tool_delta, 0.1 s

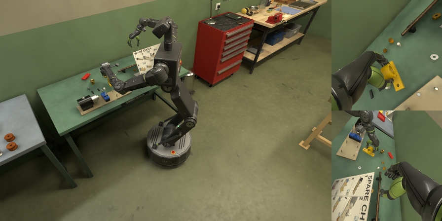R -292 828 1685, -1 100 0, -95 -1 -32, 48, tips 15 16 124, 21 78 125, 4 78 125, -12 78 121, -28 80 109. L -529 1041 1460, 1 100 1, 45 1 -89, 42, tips 15 -18 124, 23 -74 125, 6 -75 125, -10 -42 56, -22 -42 51. Base. Camera 1980, 0 71 71, 100 0 0

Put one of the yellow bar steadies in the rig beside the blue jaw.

R501500499500500500501t500500500i500500500m500500500r500501500l500500500 L498547487500500493485t502474493i499514497m500513496r500499499l500500500 B500500500
